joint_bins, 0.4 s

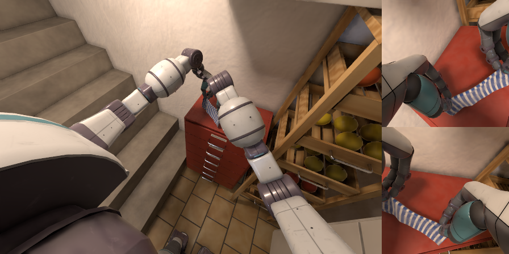R joints 48 -2 -48 90 2 -109 79, 662 154 244, -7 15 -99, 84 -52 -14, 0, tips 22 51 153, 30 68 152, 7 60 147. L joints 50 37 -31 82 62 -79 -15, 748 278 243, -17 1 -99, -79 60 14, 0, tips 23 -48 153, 30 -66 152, 7 -60 147. Torso joints 568. Camera 93 37 812, 55 29 -78, 47 -88 0

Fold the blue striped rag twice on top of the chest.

130 132 130 119 133 137 126 0 128 128 128 128 128 128 128 128 128 136 118 122 112 123 128 125 0 128 128 128 128 128 128 128 128 128 128
